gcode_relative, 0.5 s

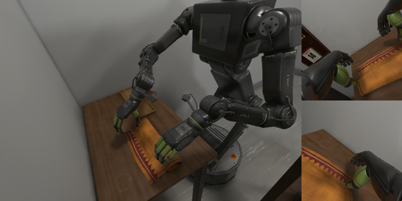R 600 44 85, 13 5 -99, 99 6 13, 62, tips 15 8 124, 21 85 125, 4 85 125, -13 85 122, -28 88 109. L 526 243 97, 37 -7 -93, -93 -1 -37, 52, tips 15 -13 125, 21 -80 125, 4 -80 126, -13 -81 122, -28 -83 109. Base. Camera 652 504 549, -29 -75 -60, -88 45 -14

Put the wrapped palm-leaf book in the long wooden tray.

T1 G91 G1 X-33.5 Y23.7 Z2.1 A-3.6 B1.6 C-1.3 S62.4
T2 G91 G1 X-70.0 Y0.0 Z2.4 A2.6 B-5.5 C1.3 S52.0
